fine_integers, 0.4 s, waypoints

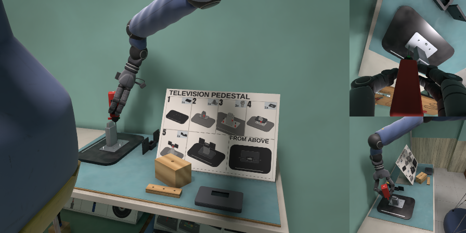R 929 68 995, -16 41 -90, -94 -35 1, 36, tips 0 -29 176, 15 29 177, -15 29 177. Base. Camera -116 -339 1290, 95 13 -29, 13 -99 -1
92918,6761,99464,-23237,16246,5502,3574,0,-2937,17585,1517,2890,17739,-1517,2884,17733,0,0,0

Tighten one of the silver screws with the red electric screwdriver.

92753,6849,99028,-23233,16228,5468,2089,0,-628,16779,1517,921,17154,-1517,932,17157,1,1,-3
